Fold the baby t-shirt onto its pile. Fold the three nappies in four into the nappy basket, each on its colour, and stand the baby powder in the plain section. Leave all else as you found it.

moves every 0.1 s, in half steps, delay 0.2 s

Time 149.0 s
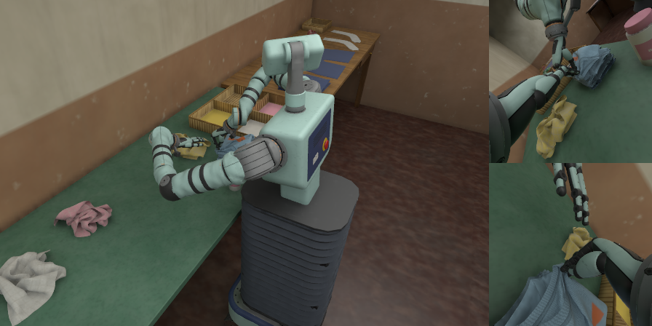C537 R472728585501600500405501533000t511542603i518536603m502539605e531650633 L444722564516597519439525425024t547413562i522380582m503371586e444689471

R502512497
R503504499
hold
R501498498
hold
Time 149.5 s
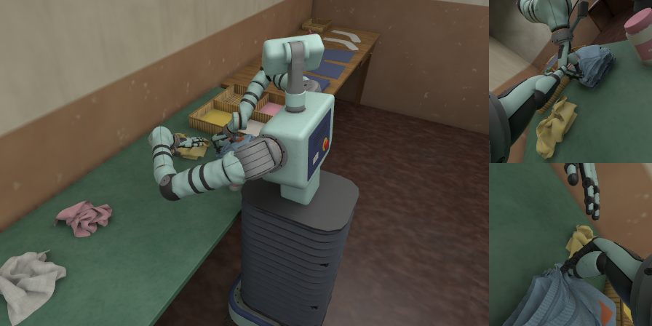C537 R472733585501600500405501533000t511542603i518536603m502539605e530653632 L444722564516597519439525425024t547413562i522380582m503371586e444689471

hold
Rt504514493i499493496m502496497
Rt502495500i500508501m501508500
Rt502483501i501517502m501515500
Rt502481502i501519501m501514500
Rt502474503i501517502m501516501
Rt503471503i501515502m502517501
Rt500490501i500505501m501506501
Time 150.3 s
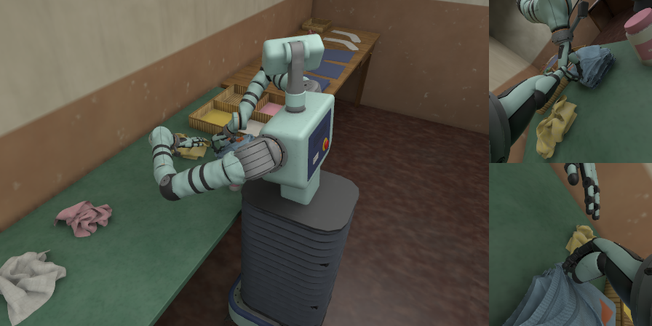C537 R472733585501600500405501533004t512533603i518549604m503551604e530653632 L444722564516597519439525425024t547413562i522380582m503371586e444689471

Rt500499500m500501500
Rt499504500m499497500
hold
Rt500502500
R501496498
R499490497
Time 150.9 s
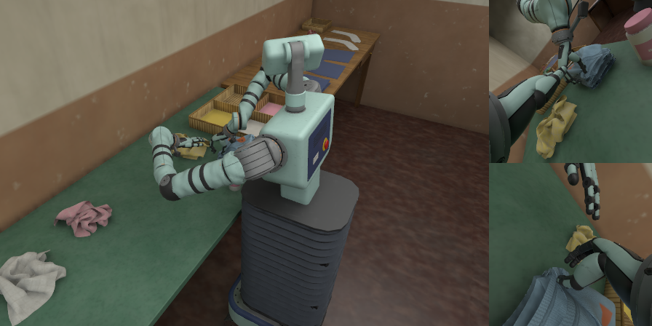C537 R472733585501600500405501533026t513520604i518558606m503559605e530653632 L444722564516597519439525425024t547413562i522380582m503371586e444689471

R499482497499502502500
R501472496
R501466496
R497466498500500500500
R497466501
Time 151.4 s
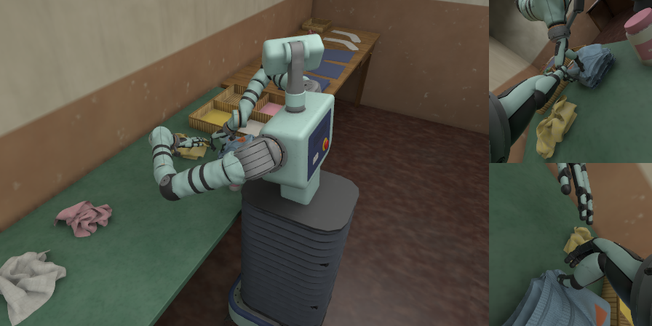C537 R472728584500600499406500533025t513521604i518558606m503559605e530651632 L444722564516597519439525425024t547413562i522380582m503371586e444689471

R496466502
R496466502
R498466503e503470499
R498466506
R497466508
